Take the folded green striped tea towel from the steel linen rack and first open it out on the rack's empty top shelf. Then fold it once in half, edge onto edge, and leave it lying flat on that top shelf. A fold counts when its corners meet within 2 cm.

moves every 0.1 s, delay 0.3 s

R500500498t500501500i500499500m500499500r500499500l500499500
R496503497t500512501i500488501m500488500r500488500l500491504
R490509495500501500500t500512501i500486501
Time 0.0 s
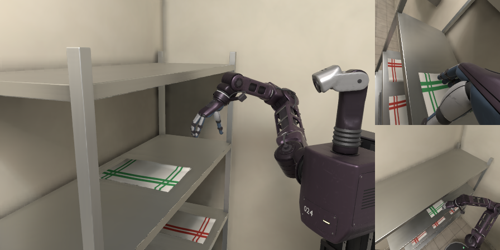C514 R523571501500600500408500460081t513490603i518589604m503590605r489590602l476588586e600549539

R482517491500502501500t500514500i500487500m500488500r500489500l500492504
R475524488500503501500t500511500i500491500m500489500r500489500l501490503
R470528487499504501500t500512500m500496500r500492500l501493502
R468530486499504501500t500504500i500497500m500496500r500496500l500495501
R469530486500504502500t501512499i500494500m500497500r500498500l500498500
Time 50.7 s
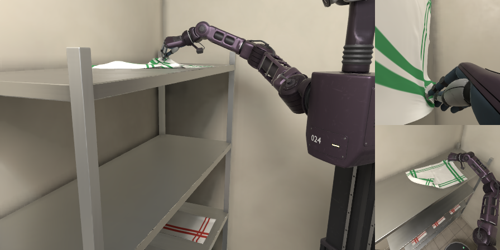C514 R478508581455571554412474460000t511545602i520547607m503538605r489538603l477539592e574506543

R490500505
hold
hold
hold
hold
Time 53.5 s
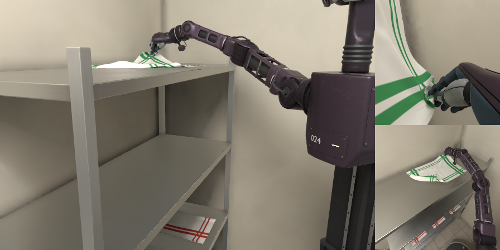C514 R466503592459570558410460484000t511545602i520547607m503538605r489538603l477539592e557503536

Rt502496501i498495498m501506500r500507500l498507501
Rt502481502i499507499m500516501r498517501l499515501
Rt502477502i498511499m500519501r500516500l500520500
Rt502472503i497513499r501509499l501514499
Rt500481501i498508498m501509500r501507499
Rt500493500i499502499
Rt499500500i500499500
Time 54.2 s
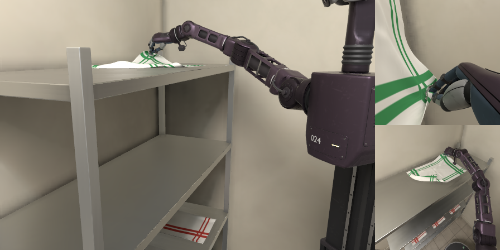C514 R466503592459570558410460484003t513535603i519553606m503549605r488552603l476554593e557503536

hold
hold
hold
R506496490499499500500t500498500i500502500m500502500r500502500l501502500
R512491482499498499500
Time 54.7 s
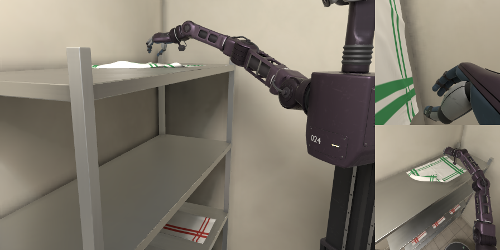C514 R466503592459570558410460484027t512520604i517559605m504558605r489559602l476561592e557503536

R520486474499496498500e529491507
R525484468498495498500e533489506
R528483465498495498500e534489504
R527483464498494497500
R526482463497494497500
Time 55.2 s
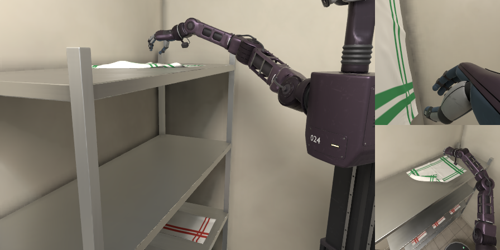C514 R470500586458571556410461482029t512518604i517561605m504560605r489561602l477563592e565501538

R525482464497494497500
R525482464497494497500
R525482463497494497500e521490495
R525481463497494497500e519490494
R525481463498494497500e518491494
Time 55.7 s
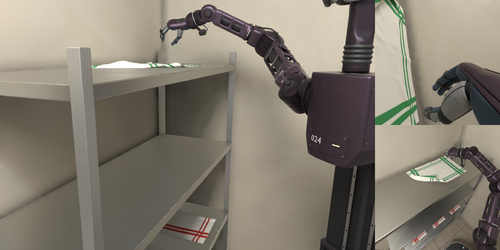C514 R485491567456575549410464474030t512518604i517561605m504560605r489561602l477563592e582495539

R525481463498494497500
R525481463497494498500e511498498
R525481463497493498500e508499498
R524482464497493497500
R523482464498494497500
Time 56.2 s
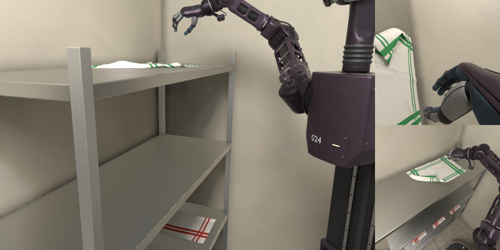C514 R499481549455579542412467467030t512518604i517561605m504560605r489561602l477563592e594490536

R522482465498494497500
R518486471498495498500
R512490480
R505495489499498499500
hold
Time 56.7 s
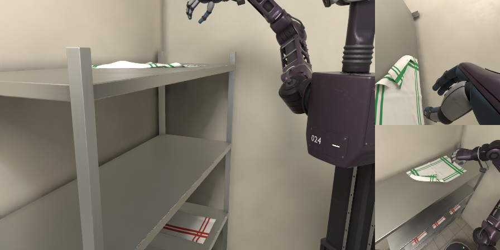C514 R512472531454583533414469458030t512518604i517561605m504560605r489561602l477563592e599487533

hold
hold
hold
hold
R499499498
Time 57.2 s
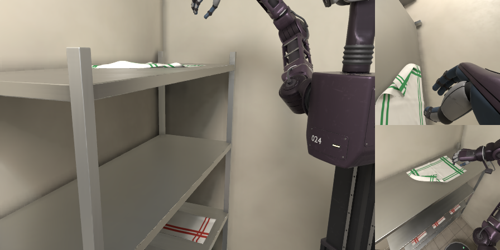C514 R516469526454584530415470456030t512518604i517561605m504560605r489561602l477563592e600485532

R498499498
hold
hold
hold
hold
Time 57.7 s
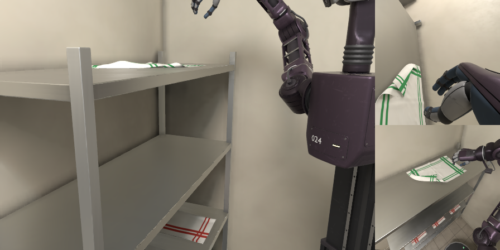C514 R515469526454584530415470456030t512518604i517561605m504560605r489561602l477563592e600485531

R492504495498500500500
R483509492496499499500
R472515490493497499500e483502505
R464519487491496499500
R461522485490495498500
R461522485490495498500
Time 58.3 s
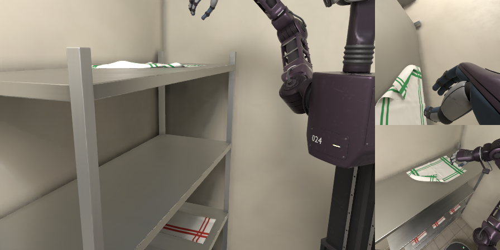C514 R512471524455585528415469456030t512518604i517561605m504560605r489561602l477563592e598485532

R461521485489496498500
R462521485489496498500
R462521485490496499500e469509502
R462522485490496499500e469509500
R462522485489495499500e467511499
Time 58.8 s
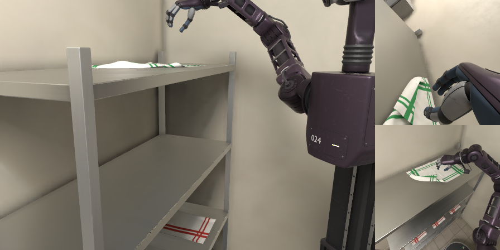C514 R492482517457590508418464456030t512518604i517561605m504560605r489561602l477563592e583488535

R462523485490495499500
R466526488492497499500
R473529491494498498500
R484526494496498499500
R492520496
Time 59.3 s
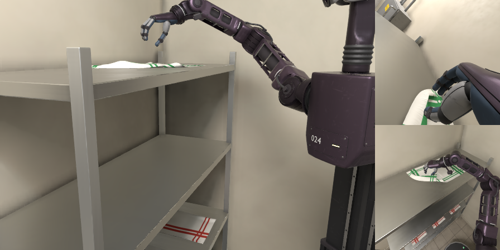C514 R472494509460591487420459457030t512518604i517561605m504560605r489561602l477563592e566493534

R498511498
R501503498
hold
hold
hold
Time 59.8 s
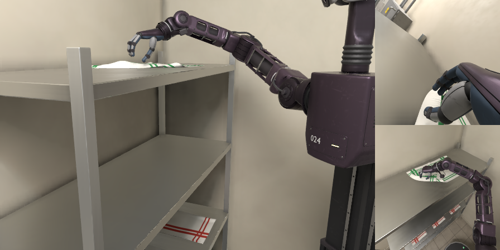C514 R463506507462590480420457457030t512518604i517561605m504560605r489561602l477563592e559499535

hold
R501500500
R502500500
hold
hold
hold
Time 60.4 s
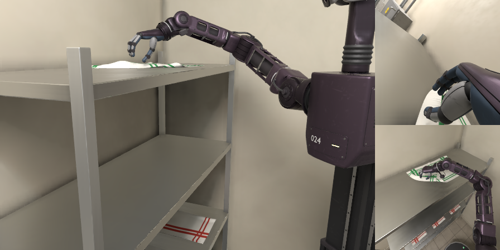C514 R463506507462590480420457457030t512518604i517561605m504560605r489561602l477563592e559499535

R500500499
R500501500
R500503501
R500503501
R500503501
R500504500
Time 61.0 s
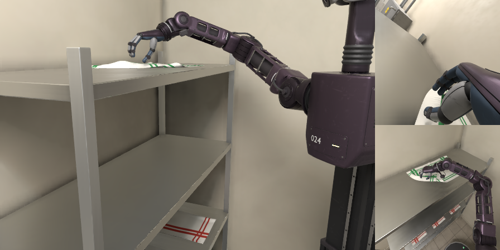C514 R463507507462590480420457457030t512518604i517561605m504560605r489561602l477563592e559500535

R500504499
R501504498
R501504498
R501504498
R501505499
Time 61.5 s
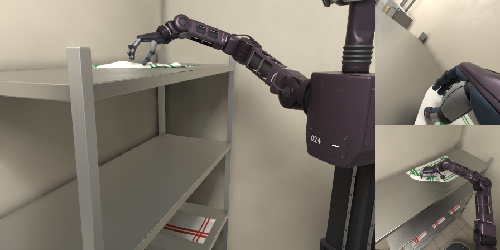C514 R463509508462590480420457457030t512518604i517561605m504560605r489561602l477563592e559501536

R501505499
R500504498
R500499498
hold
Rt501498501
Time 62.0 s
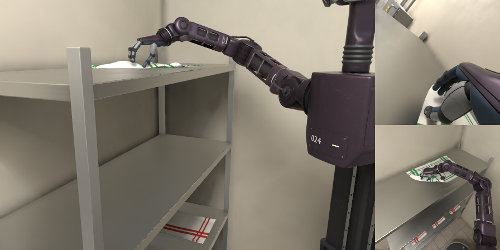C514 R463511508462590480420457457028t512520604i517561605m504560605r489561602l477563592e559503537

hold
Rt500499500
hold
hold
R500501499
Rt500499500
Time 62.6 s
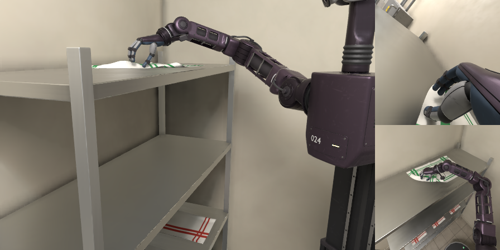C514 R463511508462590480420457457029t513519605i517561605m504560605r489561602l477563592e559502537

Rt500498500
R500501498
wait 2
R502501489
R504501479500501499500t500497501
R505501472500502499500
R505501469500502500500
R505501468500502500500
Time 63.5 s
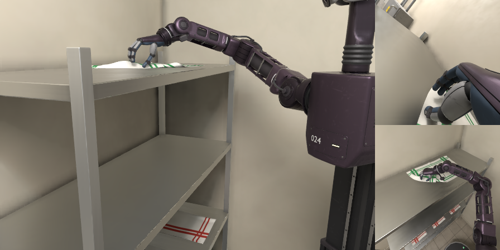C514 R463511505462590480420457457029t512519604i517561605m504560605r489561602l477563592e559502536

R504501469500502500500
R503502469500502500500t501497501e503477486
R502502469500502500500t502496501
R502502471
R502502475500501500500
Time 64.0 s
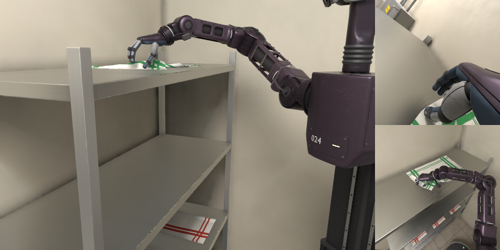C514 R466511490462591482418458461029t512519605i517561605m504560605r489561602l477563592e562493533

R501502485
Rt502496500
hold
Rt502496500
R500502496
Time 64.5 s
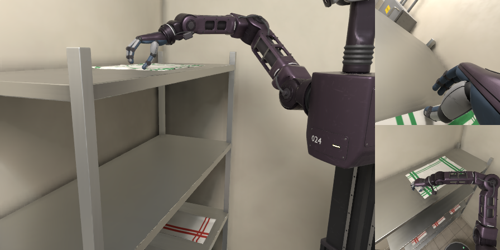C514 R467511479461591484417458462029t512518605i517561605m504560605r489561602l477563592e562483525

R500502489
R500502482t500495500
R500502476
R500502474
R501502473t501496501e496489485
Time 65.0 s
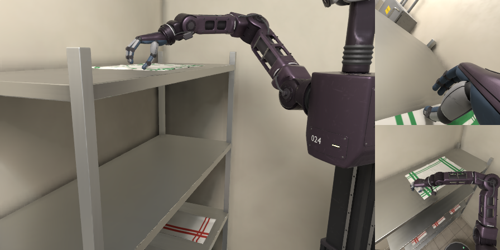C514 R467511478462591483417458462030t513518604i517561605m504560605r489561602l477563592e562482524

R501503474e495492487
R500503477t501497501e494494489
R500503480e494495491
R500503486e496498495
hold
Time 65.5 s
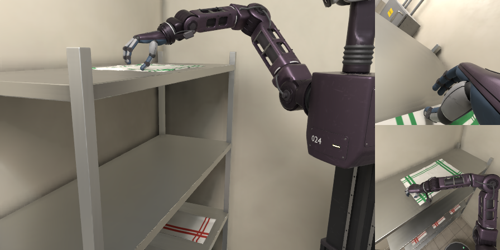C514 R467511465461591483417458462030t513518604i517561605m504560605r489561602l477563592e560475516

hold
hold
R501493500498501501500e502503506
R504483502498502502500t501494501e504507512
R510472507498502504500t500498500e508511519
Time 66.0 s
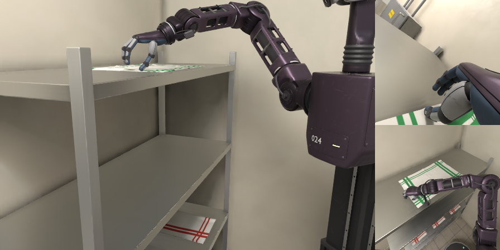C514 R467511461462591483417458462029t512519604i517561605m504560605r489561602l477563592e559474513

R516468514499502504500t499502500e514510520
R524473522502503503500t499504499e522508520
R530481528506503502500e528508520
R532485530508502502500t500502500
R531486530509502502500
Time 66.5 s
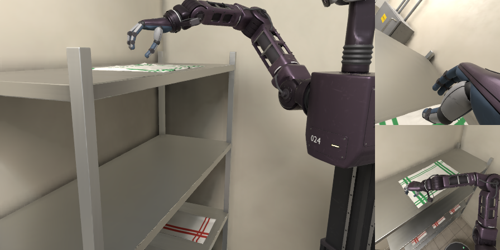C514 R472499466457588482418453466032t513515605i517561605m504560605r489561602l477563592e563477520

R530487531509503501500
R530487531508503501500
R531487531508503501500
R531487531509503501500
R530486530509503501500e526510508
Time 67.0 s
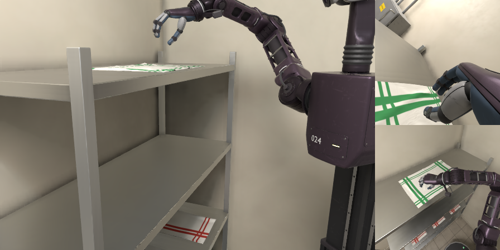C514 R488491484453588497419455464030t512518605i517561605m504560605r489561602l477563592e578483530

R530486530509502501500e525509506
R530486530509502500500
R530486530508503500500
R529486531508503501500
R529487531508503501500
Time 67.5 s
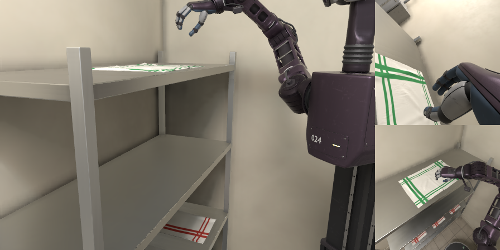C514 R504484502450586512418458461030t512518605i517561605m504560605r489561602l477563592e592490536

R529487530509503501500e521508500
R527487527508503501500e522503496
R522489521506502501500e517503497
R515493514505501500500
R507497507503501500500
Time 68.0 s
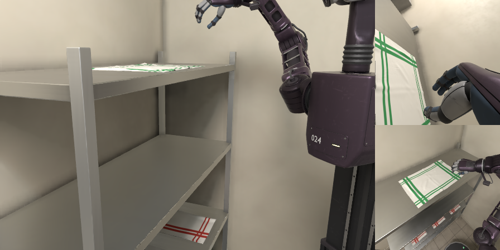C514 R520477520448582526418461459030t512518605i517561605m504560605r489561602l477563592e603496538

hold
hold
hold
hold
hold
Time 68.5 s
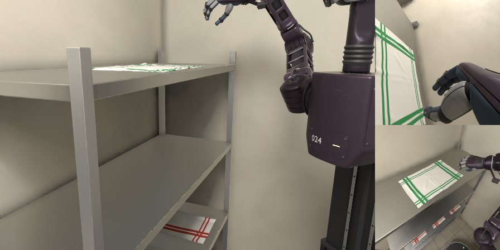C514 R526474526448580531417462458030t512518605i517561605m504560605r489561602l477563592e608497537

hold
R498500497
hold
hold
hold
R499499498
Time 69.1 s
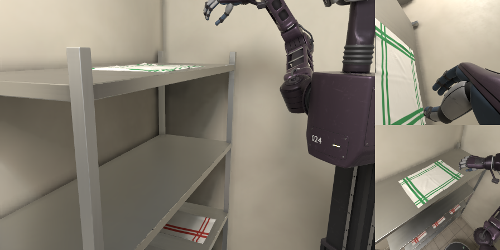C514 R526474526448580531417463458030t512518605i517561605m504560605r489561602l477563592e608497537

R498503502499500498500
R496509508498500495500
R493517517496499492500e496503503
R490524525494499489500e495503503
R490528531492499487500e493500502
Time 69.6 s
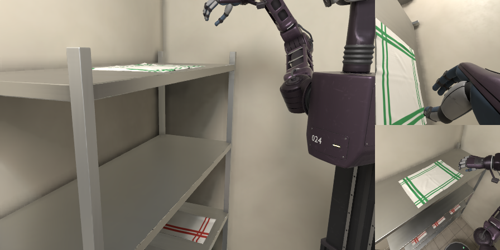C514 R525475527450581530416464459030t512518605i517561605m504560605r489561602l477563592e608497537

R489530532492498485500e492493498
R489531533492498485500e488492498
R490531532493499486500e483491499
R490532528493499486500e479492500
R491533522493498485500e478489497
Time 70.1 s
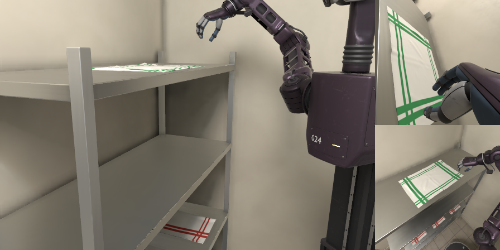C514 R521490542469594518411479460030t512518605i517561605m504560605r489561602l477563592e605496538

R494530514494498487500e481486494
R497523507496498491500e487487493
R499513502498499495500e490492496
R500505500e494497499
R500501499500500499500
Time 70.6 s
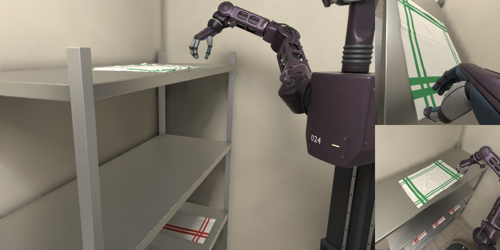C514 R518507555493600504409496458030t512518605i517561605m504560605r489561602l477563592e595491536

hold
hold
R499500498
R498502498
R498503499
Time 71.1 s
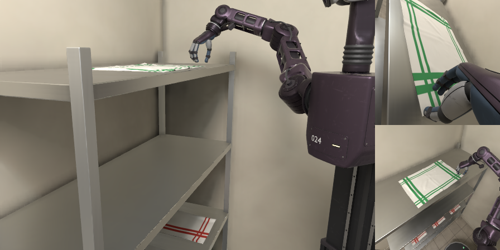C514 R518510556497600503410498457030t512518605i517561605m504560605r489561602l477563592e593489535

R498503500
R498504500
R499504499
R500504498
R500504498
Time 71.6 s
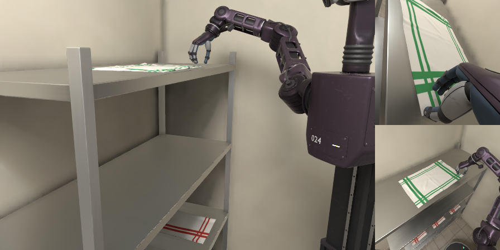C514 R517511556497600503410498457030t512518605i517561605m504560605r489561602l477563592e592489536

R499504498
R499504498
R499500498
hold
hold
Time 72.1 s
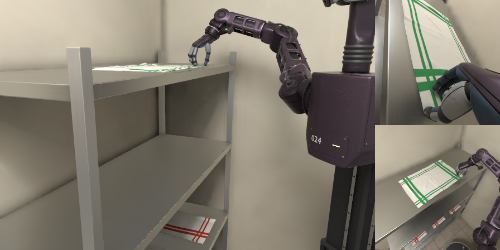C514 R517513556497600503410498457030t512518605i517561605m504560605r489561602l477563592e593491536

hold
R500500498
hold
Rt500499500
R499501498
R499502498
R500503498
Rt501499500
hold
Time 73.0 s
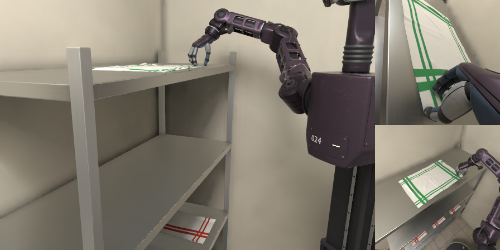C514 R517513556497600503410498457030t512518605i517561605m504560605r489561602l477563592e593491536

hold
Rt501504500i500495500m500495500r500495500l500495500
hold
Ri500495500m500495500r500495500
Rt501504500i500495500m500495500r500495500l500495500
Ri500495500m500495500r500495500l500495500
Rt501504500i500495500m500495500r500495500l500495500
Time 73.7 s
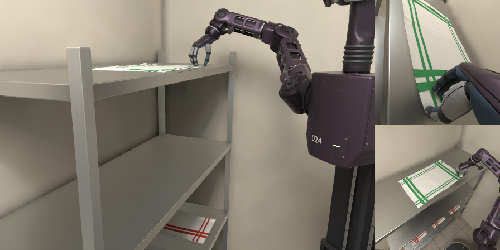C514 R517513556497600503410498457024t512520604i517558605m504557605r489557602l477559592e593491536

Rt500504500i500494500m500495500r500495500l500495500
Rt500504500i500495500m500495500r500495500l500495500
Rt500504500i500494500m500495500r500495500l500495500
Rt500504500i500494500m500495500r500494500l500495500
Rt500504500i500494500m500495500r500494500l500495500
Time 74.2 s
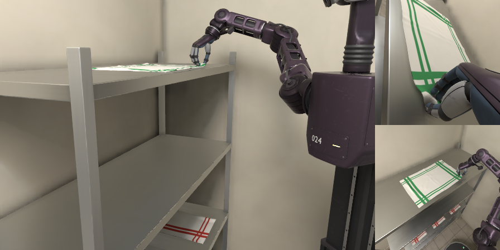C514 R517513556497600503410498457012t512525604i517551606m504549605r489550602l477552592e593491536

Rt500504500i500494499m500495500r500494500l500495500
Rt500505500i500494498m500495500r501495500l500494500
Rt500503500i500497499m500497499
R499503499t501508498i500494498
Rt502514495i499491496m500496497
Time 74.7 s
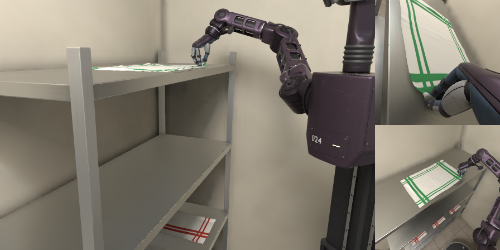C514 R517513556496600503410498457000t512530605i517542606m504542606r489541603l477544592e593491536

Rt502517493i499489495m500494497
hold
hold
hold
R499501497t501517494i496491496
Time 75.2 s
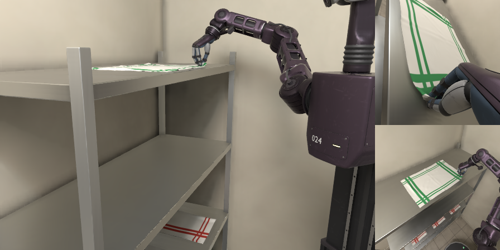C514 R517513556497600503410498457000t512531605i519541605m503542606r490538602l477539592e593491536

R498493495502500503500
R498482492505500506500
R498470488508501509500
R497462484510501511500e510493494
R495461481510499512500e505496497
